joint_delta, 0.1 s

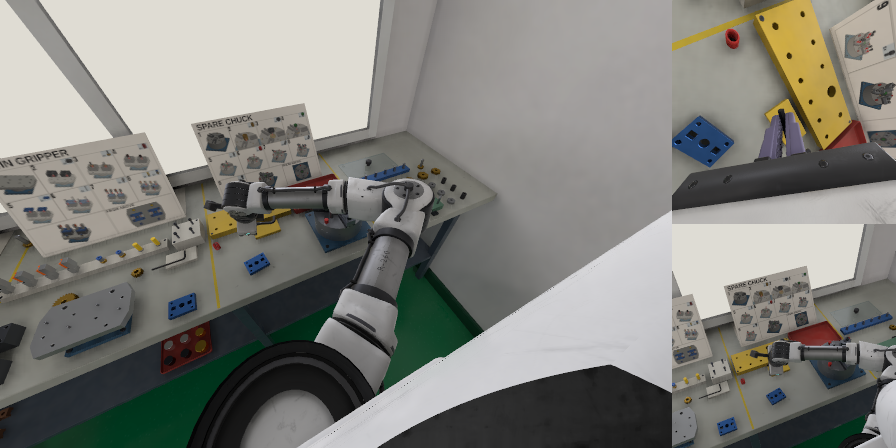R joints 58 92 -96 117 63 -68 -10, 787 5 931, 50 3 -87, 84 -26 47, 7. Torso joints 680. Base. Head -26 49. Camera 240 -34 1469, 60 -29 -75, -44 -90 0

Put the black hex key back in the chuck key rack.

R474500471492477507452493 T512 B500500500
